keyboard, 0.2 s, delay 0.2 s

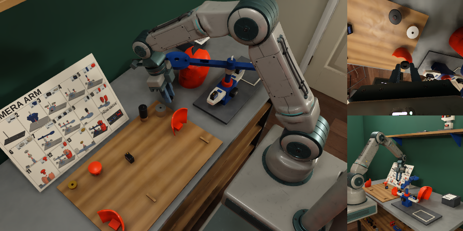R -14 778 712, 31 94 -11, 32 1 95, 25. Base. Camera 946, 0 78 63, 100 0 0

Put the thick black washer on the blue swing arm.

> d38 r20 w23 e1 x25
